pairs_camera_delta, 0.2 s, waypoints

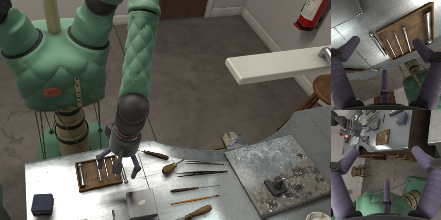R -513 -56 847, 69 71 12, -65 69 -33, 102. L -138 164 940, -24 70 68, -91 9 -41, 102. Camera 873, 11 -67 -74

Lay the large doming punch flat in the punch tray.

R: position x=+0 y=+0 z=+0 rotation rx=-0.1 ry=+0.0 rz=+0.0 | L: position x=-10 y=+24 z=+21
